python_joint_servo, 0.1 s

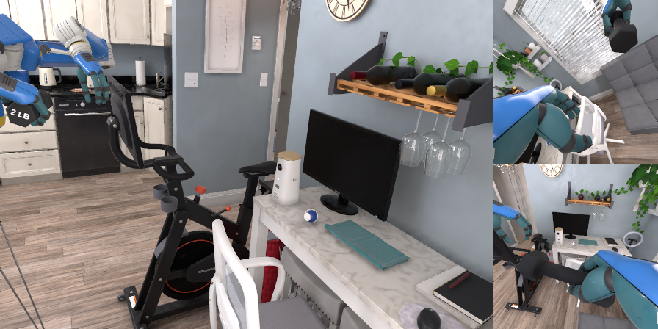R joints 23 83 -5 127 107 -62 38, 440 -194 1434, -26 52 -81, 94 34 -8, 0, tips 14 48 122, 20 57 123, 4 63 121. L joints 60 68 -36 140 69 -80 52, 450 95 1428, 8 -4 -100, -87 49 -9, 46, tips 15 -16 124, 21 -77 125, 4 -77 125. Torso joints 944. Base. Camera 1007 -948 1654, -7 93 -35, 99 10 6
right.servo_j([0.395, 1.441, -0.092, 2.213, 1.863, -1.088, 0.665])
right.gripper.move(0.000)
right.move_thumb(0.014, 0.048, 0.122)
right.move_index(0.020, 0.057, 0.123)
right.move_middle(0.004, 0.063, 0.121)
left.servo_j([1.040, 1.190, -0.625, 2.441, 1.205, -1.399, 0.913])
left.gripper.move(0.046)
left.move_thumb(0.015, -0.016, 0.124)
left.move_index(0.021, -0.077, 0.125)
left.move_middle(0.004, -0.077, 0.125)
torso.move(0.944)
base.move(0.000, 0.000, 0.000)

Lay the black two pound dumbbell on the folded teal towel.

right.servo_j([0.427, 1.427, -0.121, 2.194, 1.858, -1.095, 0.665])
right.move_thumb(0.020, 0.062, 0.115)
right.move_index(0.020, 0.042, 0.116)
right.move_middle(0.004, 0.064, 0.121)
left.servo_j([1.033, 1.188, -0.629, 2.423, 1.203, -1.388, 0.896])
base.move(0.012, 0.004, -0.001)
